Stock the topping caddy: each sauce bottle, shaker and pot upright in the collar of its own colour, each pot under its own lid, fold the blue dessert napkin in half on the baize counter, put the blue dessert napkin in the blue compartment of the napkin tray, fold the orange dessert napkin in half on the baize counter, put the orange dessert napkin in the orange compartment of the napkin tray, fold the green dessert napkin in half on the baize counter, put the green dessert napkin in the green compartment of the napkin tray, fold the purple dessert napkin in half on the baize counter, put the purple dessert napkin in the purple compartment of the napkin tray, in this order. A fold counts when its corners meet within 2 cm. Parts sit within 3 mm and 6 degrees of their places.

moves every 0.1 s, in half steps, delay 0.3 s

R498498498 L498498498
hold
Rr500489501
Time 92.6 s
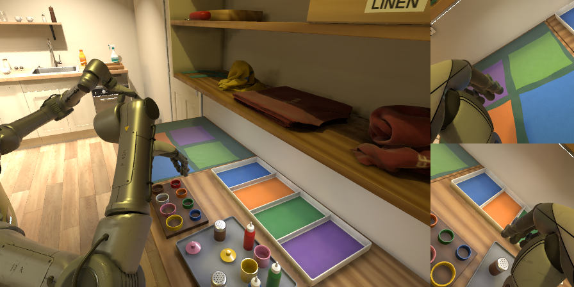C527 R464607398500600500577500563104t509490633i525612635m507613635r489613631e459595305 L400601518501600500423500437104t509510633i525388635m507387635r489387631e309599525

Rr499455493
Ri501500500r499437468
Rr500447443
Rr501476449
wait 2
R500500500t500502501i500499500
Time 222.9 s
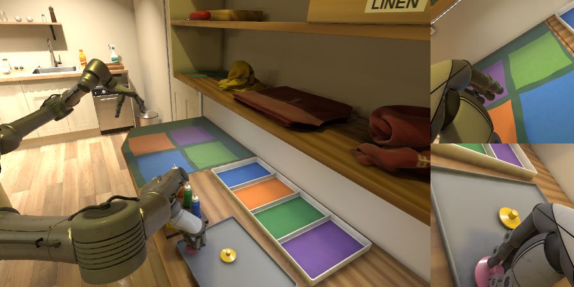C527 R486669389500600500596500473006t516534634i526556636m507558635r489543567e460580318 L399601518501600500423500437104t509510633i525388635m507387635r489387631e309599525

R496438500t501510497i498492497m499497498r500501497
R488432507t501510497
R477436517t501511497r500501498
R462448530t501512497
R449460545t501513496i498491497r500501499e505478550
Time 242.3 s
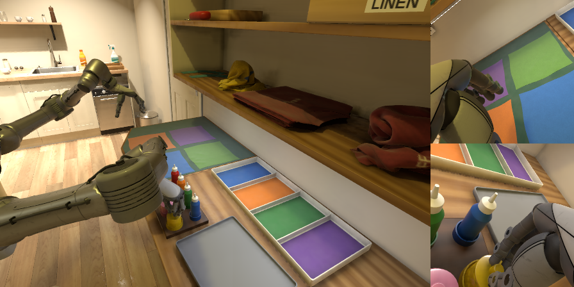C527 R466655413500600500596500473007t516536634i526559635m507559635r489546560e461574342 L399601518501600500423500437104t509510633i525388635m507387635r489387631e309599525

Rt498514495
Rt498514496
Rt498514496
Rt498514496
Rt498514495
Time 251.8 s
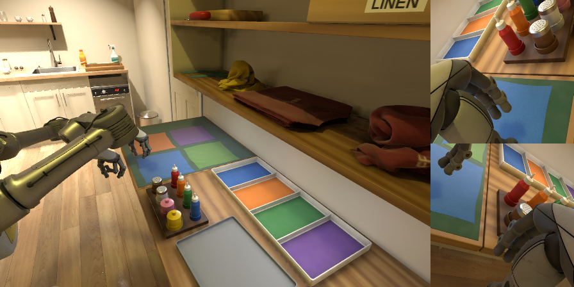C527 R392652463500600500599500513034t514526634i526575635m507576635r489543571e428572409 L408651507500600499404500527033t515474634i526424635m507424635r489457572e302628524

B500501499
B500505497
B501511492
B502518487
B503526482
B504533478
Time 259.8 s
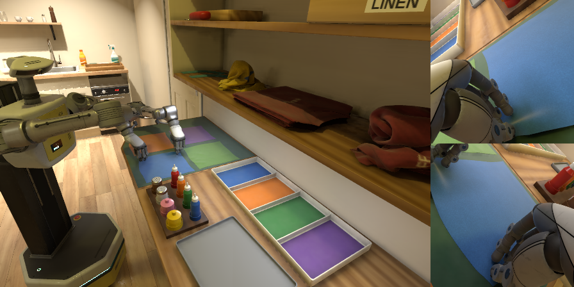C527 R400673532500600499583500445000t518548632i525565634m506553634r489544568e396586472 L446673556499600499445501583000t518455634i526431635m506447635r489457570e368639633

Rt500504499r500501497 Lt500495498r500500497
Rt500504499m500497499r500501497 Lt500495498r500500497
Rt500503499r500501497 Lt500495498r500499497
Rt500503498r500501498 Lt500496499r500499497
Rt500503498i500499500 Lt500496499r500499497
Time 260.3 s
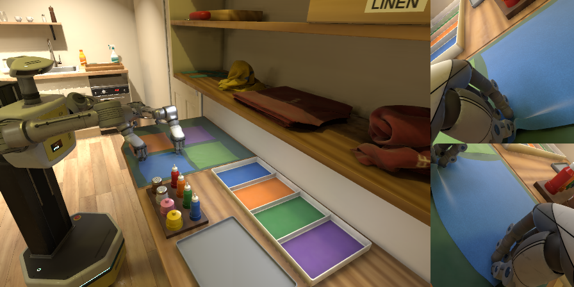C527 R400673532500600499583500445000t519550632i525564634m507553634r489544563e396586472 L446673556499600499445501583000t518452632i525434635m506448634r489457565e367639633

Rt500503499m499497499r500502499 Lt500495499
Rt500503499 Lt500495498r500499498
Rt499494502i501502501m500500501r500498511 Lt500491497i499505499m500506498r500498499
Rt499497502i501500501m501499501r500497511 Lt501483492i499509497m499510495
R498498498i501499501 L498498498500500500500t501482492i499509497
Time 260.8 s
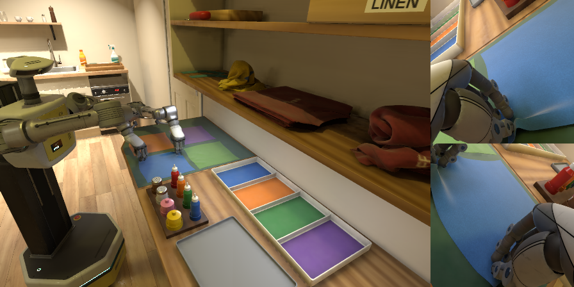C527 R400673532500600499583500445000t519550632i525564634m506552634r489547560e396586472 L446673556499600499445501583000t518452633i525434635m506448634r489455561e367639633

Rt500500502i500498501 Lt501485493m500509495
Rt500501501i500497500 Lt500488494m501503498
Rt500503500i500496500 Lt500489494
Rt500502500i500495500 Lt500489494m500499500
L498496498t500488494i498509497
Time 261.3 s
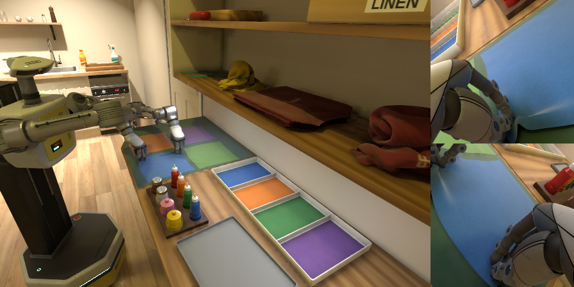C527 R400673532500600499583500445000t518548634i526562635m507552635r489544571e396586472 L446673556499600499445501583000t520445630i526436634m505458629r489454561e367639633

R500496498i500494500 L498492498t500488494
R498490498i500494500 L500488498t500488494m500501500
R498484498i499493499 L500482498t500489494
R498498498t500504499i498495498m499497499 L498498498t500489494
Rt501512496i497493497m499494497r500500498 Lt500489494
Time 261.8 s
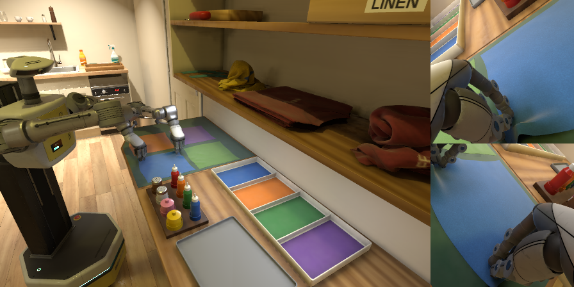C527 R400672532500600499583500445000t518548635i527558637m507552636r489544571e396585472 L446672556499600499445501583000t520444630i526436634m505457629r489454561e368638633

Rt500501499i499499499m500502500r500500497 Lt500489494m500498500
Rt500500499m500504500 Lt500489494
Rr499500500 Lt500489494
Rr500500502 Lt500489494
Rt501505498i500499499m500501500 Lt500489495
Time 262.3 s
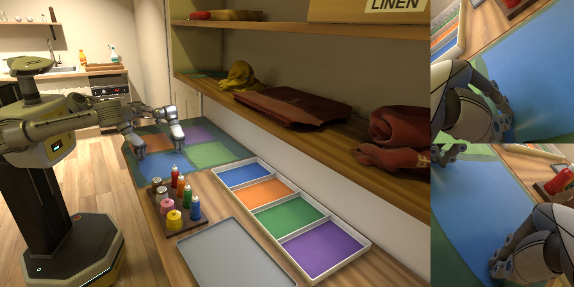C527 R400672532500600499583500445000t518546635i525555636m507552635r489544569e396585472 L446672556499600499445501583000t520444630i526436634m505457629r489454561e368638633

Rt501508497i500498499m500498499r501500500 Lt498512505i500499501m501489506r500503511
Rt501510497i499497499r500500499 Lt498510505i500502501
Rt502515495i499495498m500495498r500500497
Rt502514495i499496498m500496498r500500497 Li500504500
Rt501509497i499498499m500499499 Li500505500
Rt500503499i500501500m500502501 Li500506500
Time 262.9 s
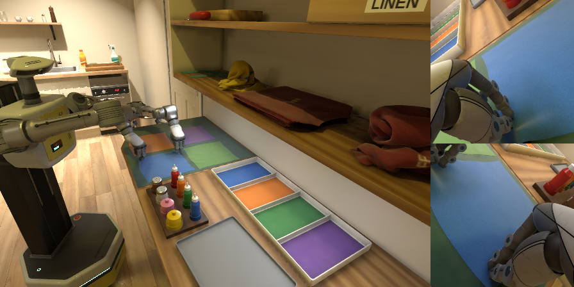C527 R400672532500600499583500445000t517544635i525553635m507553635r489544570e396585472 L446672556499600499445501583000t519449633i526436635m506450633r489457570e368638633

Rt501507498i499499499m499500500r500500501 Li500506499
Rt501512496i499497498m500497498r500500501 Lt499500500i499504498m501497501
Rt501512496m500497498r500501500 Lt501490496i498508497m500502499r500500497
Rt501512496r500501499 Lt502481492i497512495m500506497
Rt501511496r500501498 Lt502479490i496514495m499507496r500500497
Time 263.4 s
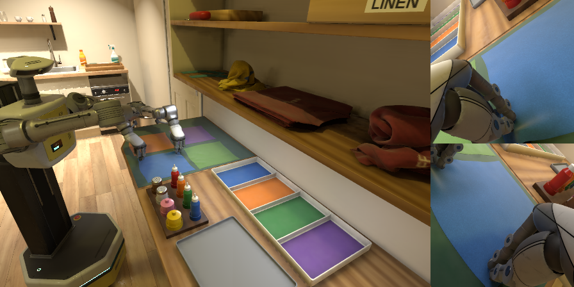C527 R400672532500600499583500445000t517544635i525553635m506553634r489544568e396585472 L446672556499600499445501583000t519450633i527440636m506450633r489457572e368638633

Rt501511496 Lt502480490r500500497
Rt501512496 Lt501486493i497512495m499503498r500500497
Rt501514496i499496498m499497499 Lt501483492i497515494m500502499r500500497
Rt501514496i499496498r500500499 Lt501483491r500499497
Rt501510497i499498499m500499500 Lt501483491r500499497
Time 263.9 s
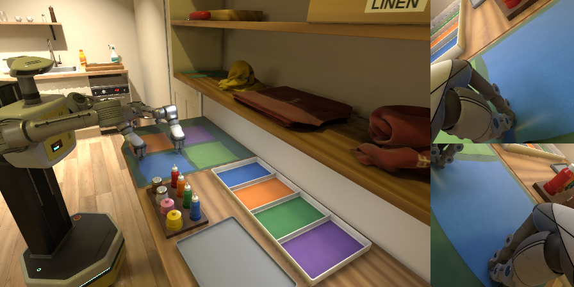C527 R400672532500600499583500445000t518545635i525553635m507552634r489545566e396585472 L446672556499600499445501583000t519446632i526438636m505455630r489456567e368638633

Rt500501499i500502500m501503501r500499501 Lt501483491r500499497
Rr500499504 Lt501483491i496515494r500499497
Rt501505499i500500499m500501500r500499504 Lt501483492
Rt501513496i500499499m499496498 L498496498t501484492r500499499
R498494498t500506498i500503500m500502500 L498492498t499493496i497508497m501494502r500500501
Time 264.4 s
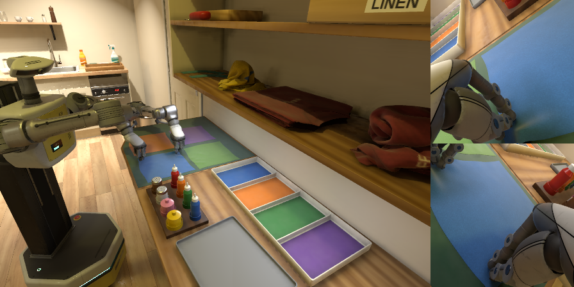C527 R400672532500600499583500445000t517543635i525553635m507554635r490544567e396585472 L446672556499600499445501583000t519445632i527439636m505456630r489455562e368638633

R498488498t497487500i502517502m500513501r500500501 L498486498t496517502i501489500m500478505r500501506
R506486494500500498500t495472500i501532501m501535503r500500502 L495486490500500498500t494534503i501476500m501460506r500502509
R515488489498500496500t495472500i501531500m500527501 L495488482498500496500t494538503i502475500m501462504r500502509
R523492486t497480499i499517499m500520499 L495492478t495528500i499482499
R525496484i499508498 L497496478t498513499i498493499r500500502
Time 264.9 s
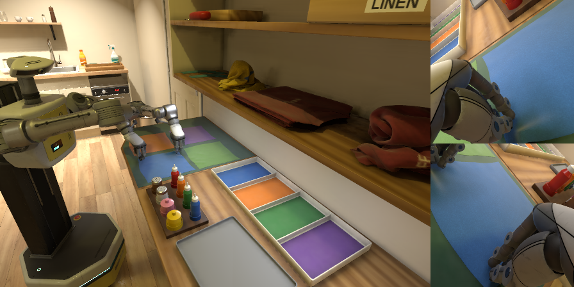C527 R400671532500600499583499445018t516533635i527568637m507568636r490544570e396584471 L446670556500600499444501583011t517459633i527429636m506435635r489456566e368637633

R517502487 L497498484
L497502490
R498504498i500501500 L498504496
R496506498 L498504498
R498506498 L498504498
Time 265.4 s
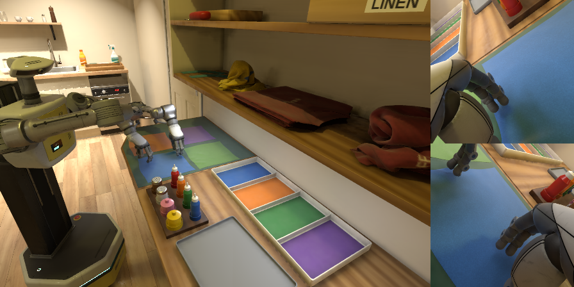C527 R405670529501600498583498445058t513514634i526588635m507588635r489544571e396583469 L445670552501600498445502583059t512487634i526411635m506412635r489457572e369638631

R500506498 L498506498
R500504498 L498504498
R498504498 L498502498
L498502498
hold
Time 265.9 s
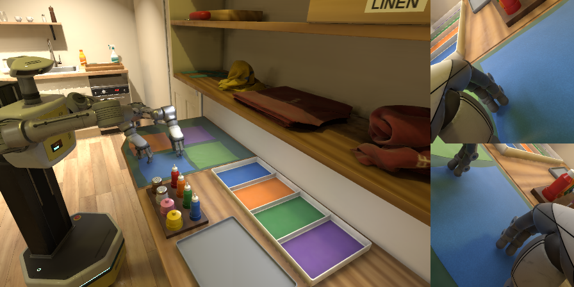C527 R405672529501600498583498445059t512513634i526589635m507588635r489544571e396585469 L445672552501600498445502583059t512487634i526411635m506412635r489457572e369639631

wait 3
R498500498 L498500498
R498504498 L498504498
R498506498 L498506498
R498506498 L498506498
Rt500499500
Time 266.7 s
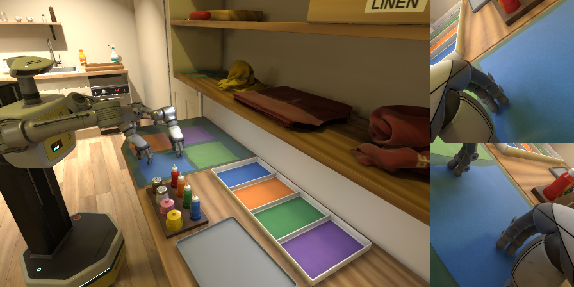C527 R405673529501600498583498445059t512513634i526589635m507588635r489544571e396585469 L445673551501600498445502583059t512487634i526411635m506412635r489457572e368640631

R500504498 L500506500
hold
hold
hold
R498504498 L498504500
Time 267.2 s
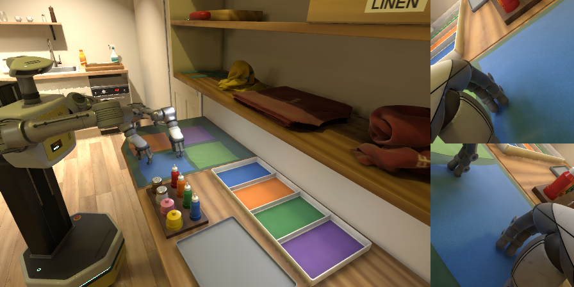C527 R405673529501600499583499445059t512513634i526589635m507588635r489544571e396585469 L445673551501600498444502583059t512487634i526411635m507411635r489457572e369640631

Rt500499500
Lm501499500
Lt500500501
hold
R498502498
R500498498500500500500 L500500498500502500500m499500500
R500496498502500500500 L500496496500502502500
R502496496t500499500 L503496490
L503496488
R500498496t500501500 L501498490t500500499
R498500498t500501500 L500502496
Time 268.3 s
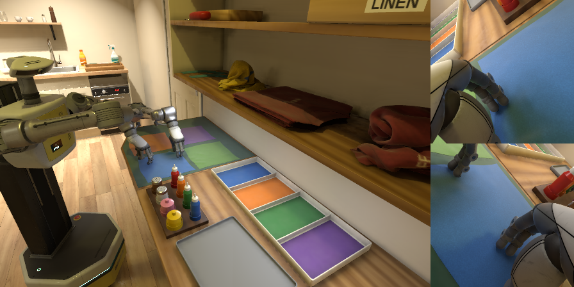C527 R406673529501600500583499445059t512513634i526589635m507588635r489544571e397585468 L446673551499600499445501583060t512487635i526411635m507411635r489457572e370640630

hold
R498500498 L498500498
hold
hold
R498500498 Lt500499500
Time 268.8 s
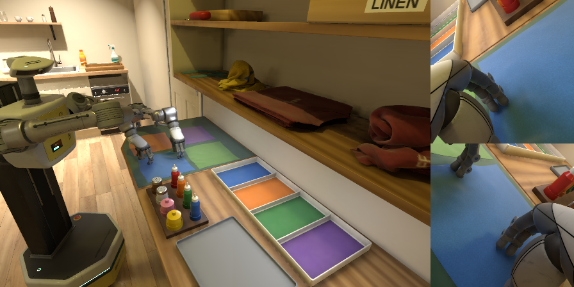C527 R406673529501600499583499445059t512513634i526589635m507588635r489544571e397585468 L446673550500600498445501584060t512488634i526411635m507411635r489457572e370640629

R498502498 L498502498m501500501
R498504498 L498504498t500499501
R498506498 L498506498
hold
Lt500499500
hold
Rm500501500 L498506498
hold
R498504498 Lt500498500
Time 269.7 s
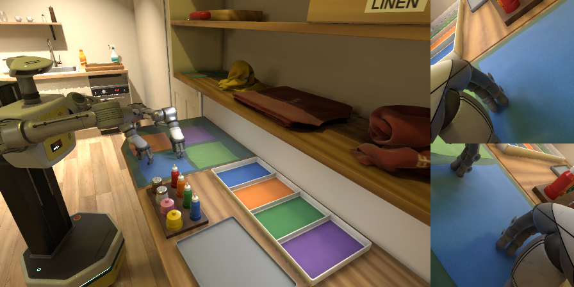C527 R406673529501600500583499445059t512513634i526589635m507589635r489544571e397585468 L446673550500600498445501583060t512487634i526411635m507411635r489457572e370640629

hold
Rm499500501
Rt500499500 Lm499500500
hold
Lt500498499
hold
Rm500501501
Lt500498500
hold
Rt500503500i500497500m500497500 Lt501496500i500503500m500503500
Rt501506500i500494500m500494500 Lt501493500i500506500m500506500
Rt502510500i500491500m500490500 Lt502490500i500509500m500509500
Rt502512500i500489500m500488500 L498504500t502488501i500511500m500512500
Rt502511500i500489500m500488500 Lt502489500i500512500m500511500
Rt502510500i500495500m500495500 Lt501493500i500505500m500504500
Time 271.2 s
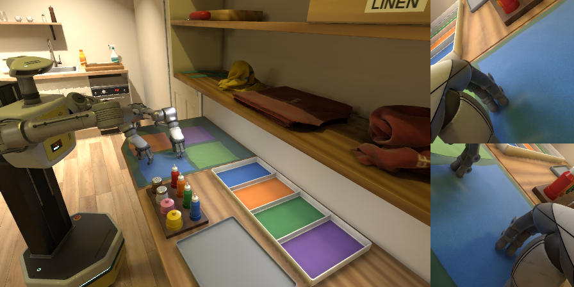C527 R406673529501600499583499445055t513514634i526585635m507587635r489544571e397585468 L446673550500600498445502584055t513485634i526415635m506414635r489457572e370640629

Rt502510500i500495500m500495500 Lt500502500i500504500m500504500
Rt500503499m500497499 Lt500497500m500501500
Rt501513497i499492498m500491497r500500498 Lt501487497i499508498m500506498r500500498
Rt502524494i498488497m499487496r500500497 Lt502476495i499512497m500510497r500500497
R500504498t502525493i498487496m499488496r500500497 Lt502472493i498513496m500512496r500500497
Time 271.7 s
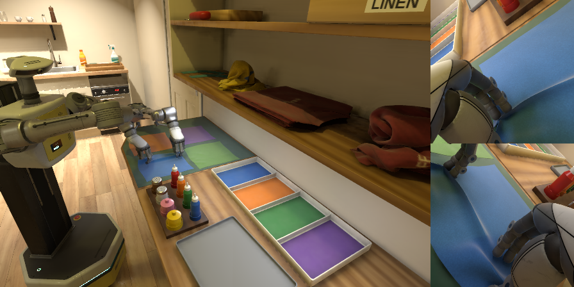C527 R405673529501600500583499445035t514523635i526573635m507575636r489544571e397585468 L446673550500600499445501584037t514480634i526426636m506426635r489457572e370640629

Rt501518495i499490498m499492498r500500497 Lt501480494i499510497m500509497r500500497
Rt499506499i500493499m500496500r500500497 Lt500490497i499508498m500507498r500500497
Rt498498502i500498501m500499502r500500497 Lt499498500i500504500m500503500r500500497
Rt498496502r500500497 Lt498502502i500502501m500501501r500500497
Rt498495502i500498500r500501497 Lt498504502m500500501r500499497
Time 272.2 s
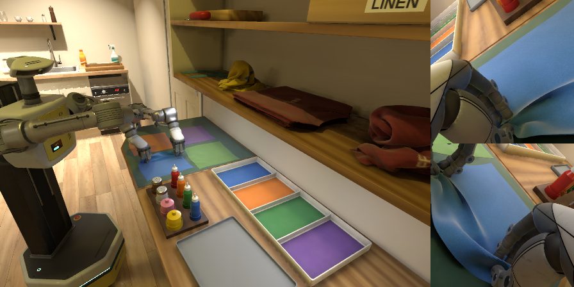C527 R406673529501600500583499445000t518545629i524561633m506561632r490544567e397586468 L446674550500600498445501584003t518457629i525438632m507437632r489457568e370640629

Rt498496502i501498501m500500501 Lt498504502i500501501m500500502r500499497
Rt499496501r500501499 Lt499503501
Rt499497501i500499500r500501501 Lt499503501r500499499
Rm501499501r500500502 Lt499503501r500499501
Rm501500501r500500503 Lt499503501r500500503
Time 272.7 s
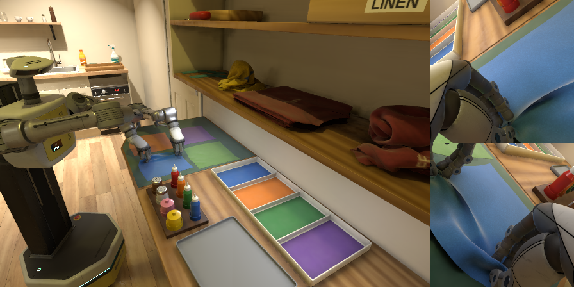C527 R406673529501600499583499445005t517539633i525560635m506561634r489545563e397585468 L446673550500600498445502584006t517461632i525439634m507438633r489456563e370640629

Rt499498501i500500501r500499503 Lt499503501i501500501m500499501r500501504
Rr500499503
Rr500499503 Lt499503501r500501503
Ri500499500 Lm500500501
Rm500499500 Lr500500502
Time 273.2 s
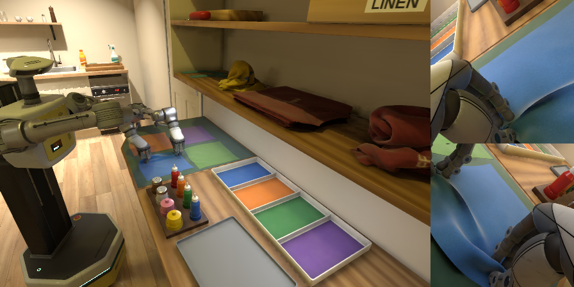C527 R406673529501600499583499445007t516537634i525559635m507561635r490544567e397585468 L446673550500600498445502584009t516464633i525440635m507438634r489456566e370640629

Rt500503499i500498499m500498499r500500501 Lt500498500i500502500m500502500
Rt501511497i499494498m499494498r500500499 Lt501489497i499506498m500506498r500500499
Rt502520493i498490496m499490495r500500497 Lt502480493i498510496m500510496r500499497
Rt502521492i498488495m499490495 Lt502478492i497511495m499511495r500500497
Rt501518493r500500497 Lt502480492r500500497
Rt501518493r500500497 Lt501481493i498511496r500499497
R498500500t501518493i497489496m499492496 L500504500t502481493r500499497
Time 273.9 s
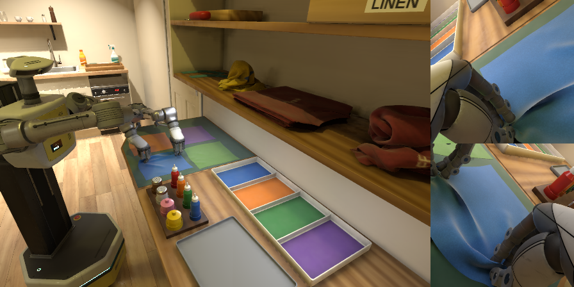C527 R406673529501600500583499445000t518543632i525557635m506556633r490544566e397585468 L446673550500600498445502584001t517459632i525442635m507441634r489456566e370640629

R498498500t501518492m499491496r500501497 L500500500t502481492m500510495r500499497
R498494500t501518492i497488495 L500498498t502480492i497512495m500510495r500499498
R500488498t501518492i497487495 L500492498t502480492r500499498
R500482496t501519492r499501499 L500486496t502480492
R500480494t502519492 L500480496t502480492m499509496
